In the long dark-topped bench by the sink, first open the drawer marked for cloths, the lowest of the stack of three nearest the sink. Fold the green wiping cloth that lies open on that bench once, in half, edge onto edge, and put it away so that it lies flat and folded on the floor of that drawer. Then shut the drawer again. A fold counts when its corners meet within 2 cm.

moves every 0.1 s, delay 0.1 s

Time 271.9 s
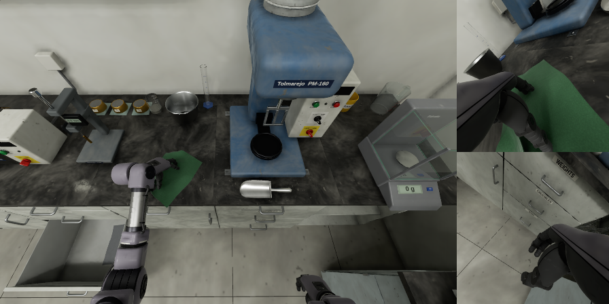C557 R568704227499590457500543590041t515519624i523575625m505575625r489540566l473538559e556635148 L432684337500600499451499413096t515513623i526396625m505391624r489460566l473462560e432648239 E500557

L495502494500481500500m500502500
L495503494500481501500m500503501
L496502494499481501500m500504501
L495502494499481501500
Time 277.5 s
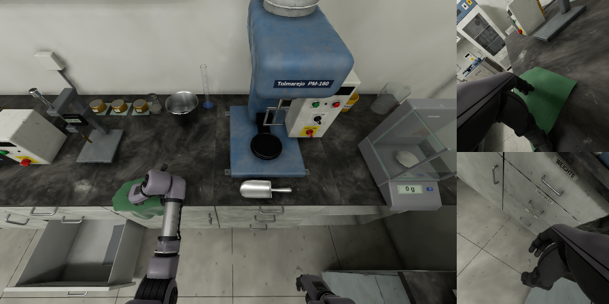C557 R568704227499590457500543590041t515519624i523575625m505575625r489540566l473538559e556635148 L416684314499600499600500494096t515513623i526396625m505394625r489460566l473462560e453651233 E500557

hold
hold
hold
hold
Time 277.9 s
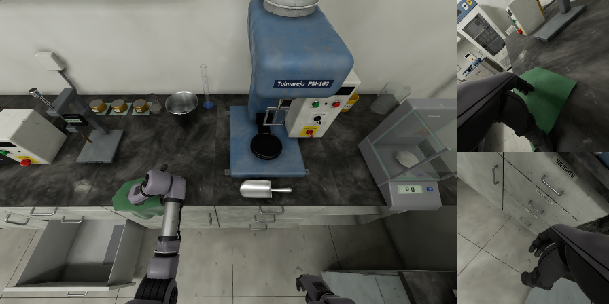C557 R568704227499590457500543590041t515519624i523575625m505575625r489540566l473538559e556635148 L416684314499600499600501494096t515513623i526396625m505394625r489460566l473462560e453651233 E500557

hold
L501503500
L504503509
L507503520500500498500
L510502528
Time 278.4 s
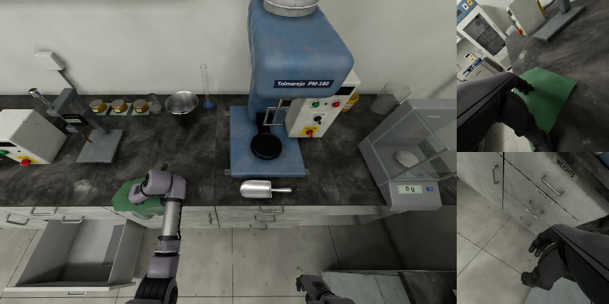C557 R568704227499590457500543590041t515519624i523575625m505575625r489540566l473538559e556635148 L416684315499600499600501494096t515513623i526396625m505393625r489460566l473462560e453650235 E500557

L510502530m500503501
L510502531
L510502531m500503501
L511502531
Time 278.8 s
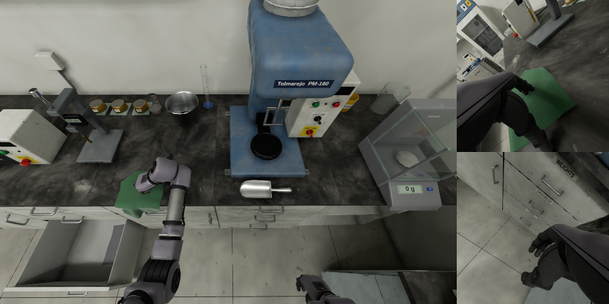C557 R568704227499590457500543590041t515519624i523575625m505575625r489540566l473538559e556635148 L420684327500600499600500495096t515513623i526396625m505393625r489460566l473462560e455645245 E500557

L511502530
L510503529
L510503530
L511502531
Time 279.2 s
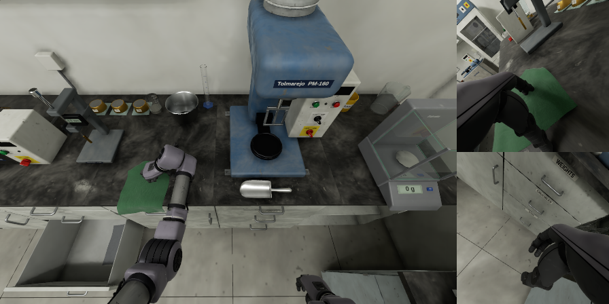C557 R568704227499590457500543590041t515519624i523575625m505575625r489540566l473538559e556635148 L423684340500600499600500495096t515513623i526396625m505394626r489460566l473462560e456637257 E500557

L511502531
L510502528
L508502524
L505502515
